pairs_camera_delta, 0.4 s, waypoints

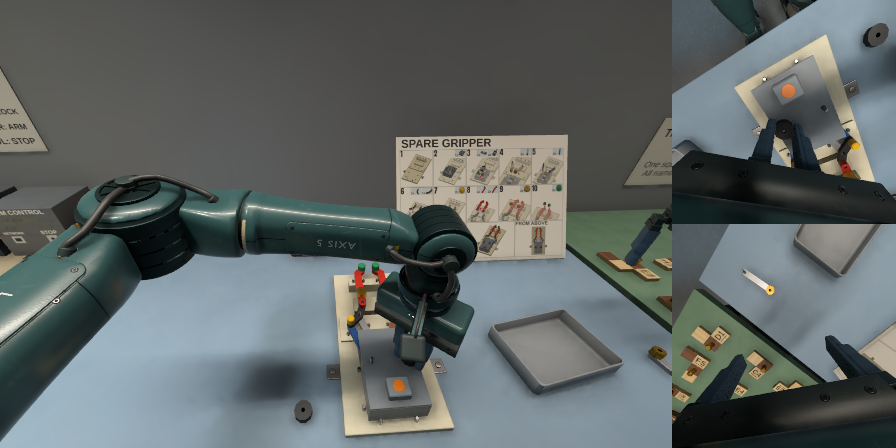R 574 77 454, 0 84 55, -85 -29 44, 110. L 111 193 405, 0 84 54, -79 -33 51, 23. Base. Camera 443, 0 -84 -54

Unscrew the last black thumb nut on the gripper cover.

R: position x=+0 y=+0 z=+0 | L: position x=+0 y=+0 z=+0 rotation rx=-0.4 ry=-44.7 rz=-28.3 grip=-23 | base forward=+0 left=+0 turn_left=+0.0
